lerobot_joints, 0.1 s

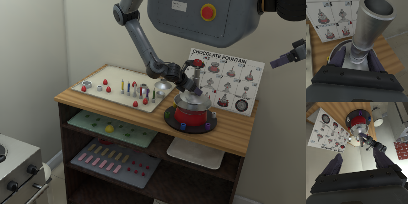R joints -53 116 19 126 -9 21 60, 376 -182 429, 7 76 -64, -100 9 0, 94. L joints 40 46 -121 104 51 -40 -122, 377 170 173, 75 -22 -62, -28 -96 0, 66. Torso joints 767. Base. Camera -896 -429 861, 73 48 -49, 58 -81 7
{"right_j1.pos": -52.6, "right_j2.pos": 116.1, "right_j3.pos": 18.5, "right_j4.pos": 125.9, "right_j5.pos": -8.8, "right_j6.pos": 21.1, "right_j7.pos": 59.9, "right_grip.pos": 100, "left_j1.pos": 39.7, "left_j2.pos": 46.1, "left_j3.pos": -121.1, "left_j4.pos": 104.5, "left_j5.pos": 50.9, "left_j6.pos": -40.3, "left_j7.pos": -122.2, "left_grip.pos": 70, "t1.pos": 767.1, "forward.pos": 0.0, "left.pos": 0.0, "turn_left.pos": 0.0}

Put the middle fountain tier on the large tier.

{"right_j1.pos": -52.6, "right_j2.pos": 116.1, "right_j3.pos": 18.5, "right_j4.pos": 125.9, "right_j5.pos": -8.8, "right_j6.pos": 21.1, "right_j7.pos": 59.9, "right_grip.pos": 100, "left_j1.pos": 39.6, "left_j2.pos": 46.4, "left_j3.pos": -121.2, "left_j4.pos": 105.0, "left_j5.pos": 51.4, "left_j6.pos": -40.4, "left_j7.pos": -122.8, "left_grip.pos": 70, "t1.pos": 767.2, "forward.pos": 0.1, "left.pos": 0.0, "turn_left.pos": 0.0}
